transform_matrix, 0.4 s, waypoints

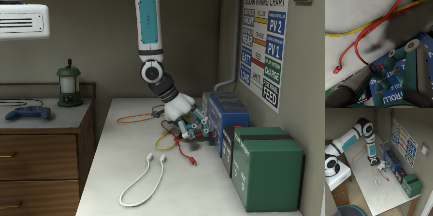R 595 -108 43, 52 -24 -82, 74 -35 57, 39, tips 0 28 100, 26 -8 108, 16 22 147, -16 22 146, -25 -8 109. Base. Camera -28 -1052 456, 45 85 -28, 89 -46 0
matrix: 0.424 0.742 0.519 0.595 0.906 -0.350 -0.240 -0.108 0.003 0.572 -0.821 0.043; gripper: 0.039; thumb: 0.000 0.028 0.100; index: 0.026 -0.008 0.108; middle: 0.016 0.022 0.147; ring: -0.016 0.022 0.146; little: -0.025 -0.008 0.109
base: 0.000 0.000 0.000

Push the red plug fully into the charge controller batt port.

matrix: 0.425 0.742 0.519 0.595 0.905 -0.350 -0.240 -0.110 0.003 0.572 -0.821 0.043; gripper: 0.038; middle: 0.015 0.022 0.147
